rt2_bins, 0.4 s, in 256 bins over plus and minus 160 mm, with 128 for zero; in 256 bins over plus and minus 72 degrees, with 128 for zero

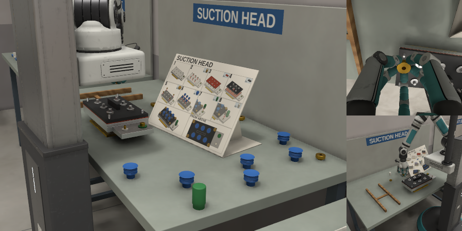R 290 366 153, 1 0 -100, -76 -65 0, 23, tips 0 -20 146, 19 -6 146, 11 16 146, -12 16 146, -20 -7 146. Base. Camera -387 -1109 526, 51 80 -31, 84 -54 0

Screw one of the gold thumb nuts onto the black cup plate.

0 125 129 125 128 128 129 241 128 128 128 128 128 128 128 128 128 128 128 128 128 128 128 128 128 128
